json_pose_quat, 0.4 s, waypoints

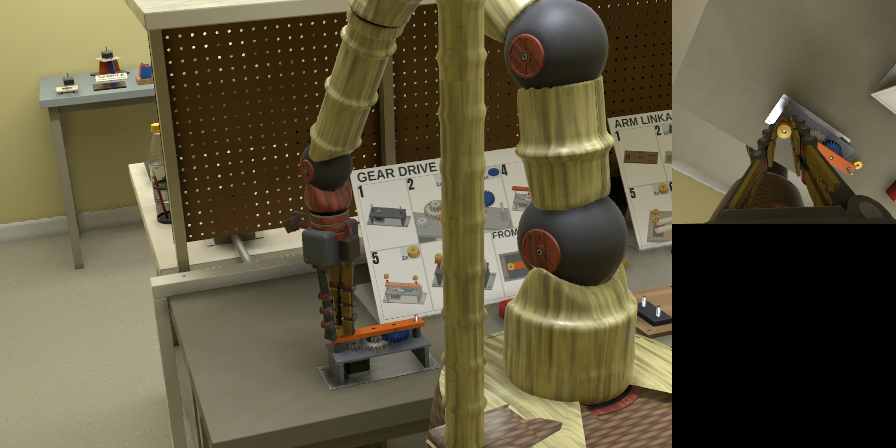R 473 127 97, -1 0 -100, 48 -88 -1, 20. Base. Camera -763 663 783, 86 -38 -35, -42 -91 -5
{"arm": {"position": [0.473, 0.127, 0.097], "rotation": [0.002, -0.969, -0.248, 0.006], "gripper": 0.020}, "base": [0.000, 0.000, 0.000]}

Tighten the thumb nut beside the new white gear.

{"arm": {"position": [0.474, 0.124, 0.100], "rotation": [0.001, -0.969, -0.249, 0.006], "gripper": 0.036}}
